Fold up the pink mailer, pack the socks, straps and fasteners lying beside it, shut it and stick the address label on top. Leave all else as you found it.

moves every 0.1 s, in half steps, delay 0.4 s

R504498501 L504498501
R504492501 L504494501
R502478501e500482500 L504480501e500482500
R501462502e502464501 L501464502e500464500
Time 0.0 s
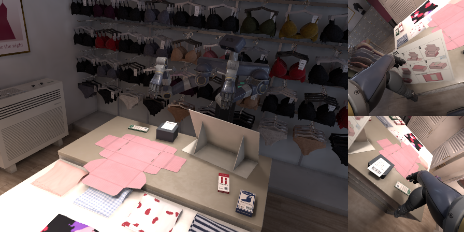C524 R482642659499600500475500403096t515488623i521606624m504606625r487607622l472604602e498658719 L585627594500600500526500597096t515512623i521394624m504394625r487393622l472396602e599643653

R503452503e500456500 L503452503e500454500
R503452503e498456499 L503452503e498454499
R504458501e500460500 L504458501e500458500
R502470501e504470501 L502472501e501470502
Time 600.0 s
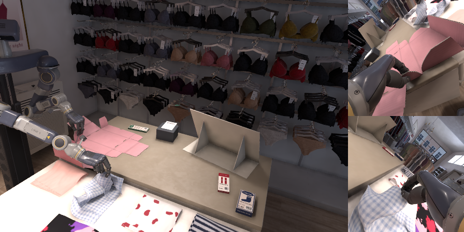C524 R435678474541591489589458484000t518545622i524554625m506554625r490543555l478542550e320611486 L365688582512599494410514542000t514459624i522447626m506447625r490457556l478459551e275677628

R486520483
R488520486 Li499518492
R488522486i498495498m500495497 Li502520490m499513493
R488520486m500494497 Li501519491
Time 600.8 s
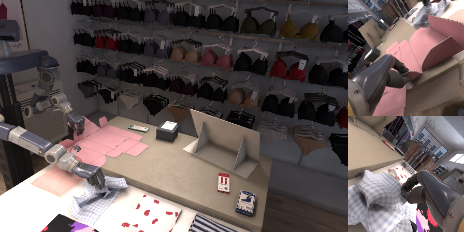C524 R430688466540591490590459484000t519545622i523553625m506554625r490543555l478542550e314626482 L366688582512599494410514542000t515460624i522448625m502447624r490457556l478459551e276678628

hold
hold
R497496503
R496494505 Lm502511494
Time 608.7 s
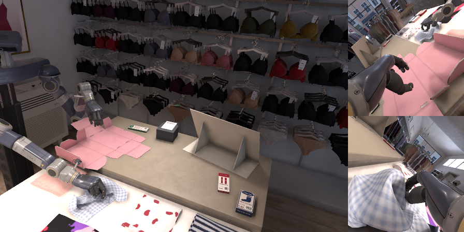C524 R431703468549586486585450486000t519546622i523553625m508554625r490543555l478542550e318633484 L390670585506598481427517566041t515481624i524425626m506425625r490460566l479461559e346691642

Rt496481502i500510500m499513500r500499506l501497506e501506502
Rt496477503i500512501m500515501r500498506l500499505
Rt496474503i500515501m500515501r500499503l500499502
Rt497479502m500510501r500500502l500500502
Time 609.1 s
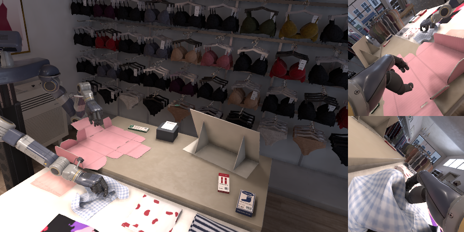C524 R433703471548586486585450486000t519546622i524553625m507554625r490543556l478542550e320632487 L390670585506598481427517566041t515481624i524425626m506425625r490460566l479461559e346691642

Rt497481502i500504500r500500502
Rt498483501l500500502
Rt498484501m500497500r500500502
R495504503t498483501m500497500r500500502l501500501
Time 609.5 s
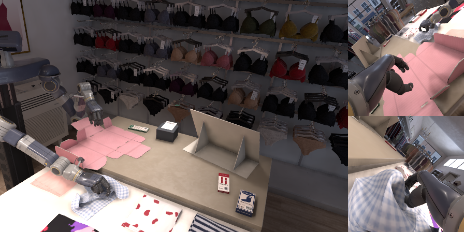C524 R433704472548586486585450486020t516533623i524566625m506568625r490541562l478539557e320632487 L390670585506598481427517566041t515481624i524425626m506425625r490460566l479461559e346691643

R492492506i500501500
R486478510t499484502i500502500m500500499
R482466511m500501500
R480458511t501492500i499500500m500499500
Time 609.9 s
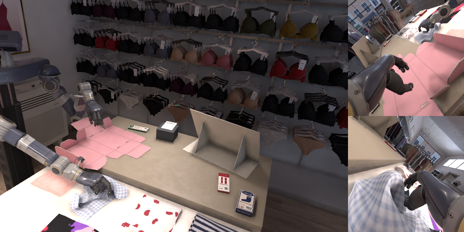C524 R433703472549586486585450486032t515525623i524570625m506574626r490541565l478539559e320632487 L390670585506598481427517566041t515481624i524425626m506425625r490460566l479461559e346691643

R476448509t501509500i500497500m500497500r500500499
R471442512t501506500i500502500m500502500r500499500
R467434511t501507500m500504500
R468432509t501503500i500498500m500498500
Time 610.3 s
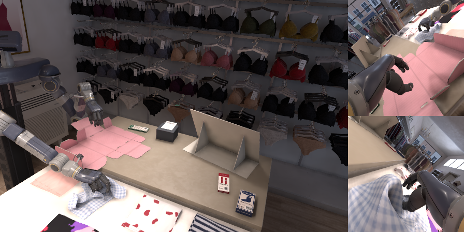C524 R432699473548587486586450486047t514510625i524572625m506572625r490541566l479539559e321624487 L391670585506598481427517566041t515481624i524425626m506425625r490460566l479461559e346691642

R471434506i500497500m500497500
R476444503t500502500i500499500m500499500
R485464502i500504500m500504500
Ri500505500m500505500
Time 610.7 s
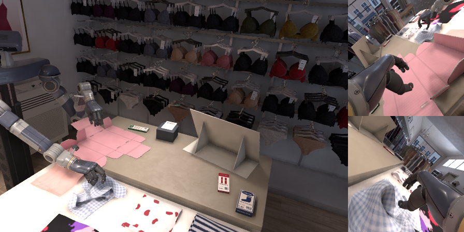C524 R426687475548586486585450486043t515515625i524573625m506573625r490540566l479539559e318608487 L390670585506598481427517566041t515481624i524425626m506425625r490460566l479461559e346691642

hold
R498500499501498498500
R498498501
R498498501500500500500t500501500
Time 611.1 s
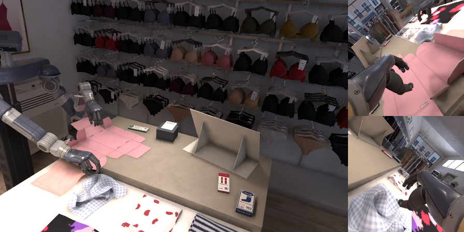C524 R421675476548586486585450486039t515518625i524572625m506572625r490540566l479539559e313597486 L390670585506598481427517566041t515481624i524425626m506425625r490460566l479461559e346691642

hold
hold
R496518499t500503500i500498500m500498500
R494538498500502500500t500504500
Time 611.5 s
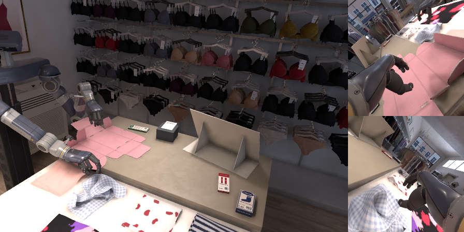C524 R421675476549586487585450486043t515518625i524575625m506575625r490540566l479539559e312598485 L391670585506598481427517566041t515481624i524425626m506425625r490460566l479461559e346691642

R491546495t501513497i500494499m500494498r500501498l500500499
R491546495t500507500i500493500m500493500r500501500l500500501
R491546495t500509500i500489500m500489500r500500501l500500501
R490546497t499507501i500490500m500490501
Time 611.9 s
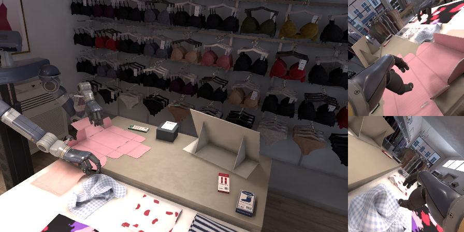C524 R421677476548586486586450486041t515519625i524575625m506575625r490540566l479539559e313598485 L390670585506598481427517566041t515481624i524425626m506425625r490460566l479461559e346691642

R492544498t500504499i500498499m500498499r499500500l500500499
R494538498t501514495i499494498m500494497r500500497l500500498e496546484
R496530501t500501500i500499500m500499500r500500499l501500500e494540486
R496524499t501508498i499495499m500494499r500500499l500500499e498534491
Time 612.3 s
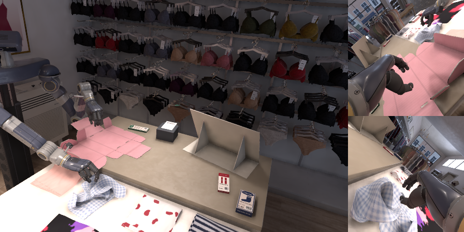C524 R420687475548586486585450486023t516529624i524567625m506566625r490540566l479539560e314606483 L390670585506598481427517566041t515481624i524425626m506425625r490460566l479461559e346691642

R498522499t501514494i499492497m500492497r500500497l500500498e498532493
R498524501t499496502i501500501m500500501r500500501l500500501
R498524501t499496501i500503501m500502501l500500501
R498522499t501505499i499498500m500498500r500501499l500500499e497532495
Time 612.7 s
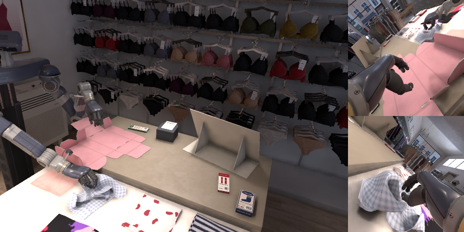C524 R419696475548587486585450486004t516540622i523559624m506559623r490540564l479539558e313614480 L390670585506598481427517566041t515481624i524425626m506425625r490460566l479461559e346691642

R500522500t499494502i500500501m500501501r500500501l500500501e495534494
R501522498t499490503e499536498
R507514498t499494502i501502500m500501501e501526502
R514508502t500501500i500501500m500499500r500501498l500500498e510520509
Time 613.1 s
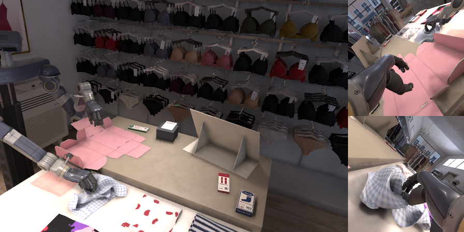C524 R419701474548586486585450486002t515541622i523558624m506557624r490540565l479539559e313620479 L390670585506598481427517566041t515481624i524425626m506425625r490460566l479461559e346691642

R520500504t500502500r500500497l501500497e513514512
R522498504r500500497e513516512
R520496504t500499500i500501500l500501499
R518498503m500501500
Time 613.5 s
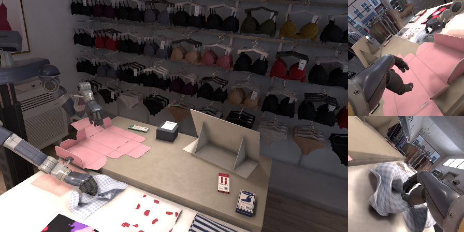C524 R419705474548586486585450486005t515538623i523558625m506557625r490540566l478539560e312626478 L390670585506598481427517566041t515481624i524425626m506425625r490460566l479461559e346691642

R518498501t500498501
R519498499r500500501l500500501
R518498501
R518500503
